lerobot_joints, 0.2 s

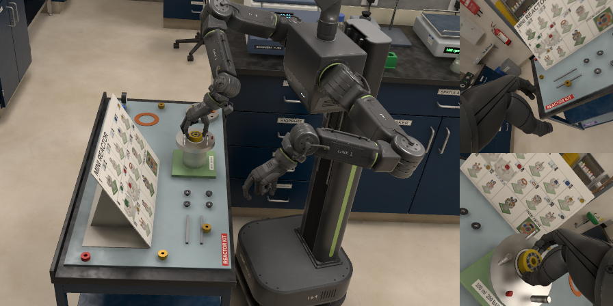R joints 109 6 -119 105 63 -69 113, 491 45 141, 0 0 -100, 100 -7 0, 39, tips 13 12 104, 20 64 105, 6 64 105, -9 36 47, -18 35 43. L joints 128 106 -119 119 75 -66 16, 412 455 206, 0 0 -100, -100 0 0, 55, tips 13 -5 105, 20 -72 105, 5 -73 105, -8 -34 55, -18 -33 50. Torso joints 715. Base. Camera 903 1522 1146, -28 -77 -57, -95 29 8
{"right_j1.pos": 108.8, "right_j2.pos": 5.9, "right_j3.pos": -119.5, "right_j4.pos": 105.1, "right_j5.pos": 63.1, "right_j6.pos": -69.1, "right_j7.pos": 112.8, "right_grip.pos": 49, "right_thumb_x.pos": 12.7, "right_thumb_y.pos": 11.9, "right_thumb_z.pos": 104.3, "right_index_x.pos": 19.6, "right_index_y.pos": 63.8, "right_index_z.pos": 105.1, "right_middle_x.pos": 5.5, "right_middle_y.pos": 63.9, "right_middle_z.pos": 105.1, "right_ring_x.pos": -8.5, "right_ring_y.pos": 35.6, "right_ring_z.pos": 47.1, "right_little_x.pos": -18.0, "right_little_y.pos": 34.8, "right_little_z.pos": 43.0, "left_j1.pos": 128.4, "left_j2.pos": 106.2, "left_j3.pos": -118.8, "left_j4.pos": 119.2, "left_j5.pos": 75.4, "left_j6.pos": -66.5, "left_j7.pos": 15.9, "left_grip.pos": 68, "left_thumb_x.pos": 12.9, "left_thumb_y.pos": -5.3, "left_thumb_z.pos": 104.7, "left_index_x.pos": 19.9, "left_index_y.pos": -72.4, "left_index_z.pos": 105.4, "left_middle_x.pos": 5.3, "left_middle_y.pos": -72.7, "left_middle_z.pos": 104.8, "left_ring_x.pos": -8.5, "left_ring_y.pos": -33.9, "left_ring_z.pos": 55.4, "left_little_x.pos": -18.1, "left_little_y.pos": -32.8, "left_little_z.pos": 50.3, "t1.pos": 714.6, "forward.pos": 0.0, "left.pos": 0.0, "turn_left.pos": 0.0}

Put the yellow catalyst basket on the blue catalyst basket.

{"right_j1.pos": 108.2, "right_j2.pos": 5.7, "right_j3.pos": -119.8, "right_j4.pos": 105.1, "right_j5.pos": 62.4, "right_j6.pos": -69.0, "right_j7.pos": 113.4, "right_grip.pos": 49, "right_thumb_x.pos": 12.7, "right_thumb_y.pos": 10.9, "right_thumb_z.pos": 104.3, "right_index_x.pos": 19.6, "right_index_y.pos": 64.9, "right_index_z.pos": 105.1, "right_middle_x.pos": 5.5, "right_middle_y.pos": 64.9, "right_middle_z.pos": 105.1, "right_ring_x.pos": -8.6, "right_ring_y.pos": 35.8, "right_ring_z.pos": 46.9, "right_little_x.pos": -17.5, "right_little_y.pos": 34.0, "right_little_z.pos": 43.6, "left_j1.pos": 128.4, "left_j2.pos": 106.3, "left_j3.pos": -118.8, "left_j4.pos": 119.2, "left_j5.pos": 75.3, "left_j6.pos": -66.5, "left_j7.pos": 15.9, "left_grip.pos": 68, "left_thumb_x.pos": 12.8, "left_thumb_y.pos": -5.4, "left_thumb_z.pos": 104.7, "left_index_x.pos": 20.0, "left_index_y.pos": -72.5, "left_index_z.pos": 105.4, "left_middle_x.pos": 5.3, "left_middle_y.pos": -72.8, "left_middle_z.pos": 104.9, "left_ring_x.pos": -8.5, "left_ring_y.pos": -33.9, "left_ring_z.pos": 54.9, "left_little_x.pos": -17.9, "left_little_y.pos": -32.9, "left_little_z.pos": 50.4, "t1.pos": 714.6, "forward.pos": 0.0, "left.pos": 0.0, "turn_left.pos": 0.0}
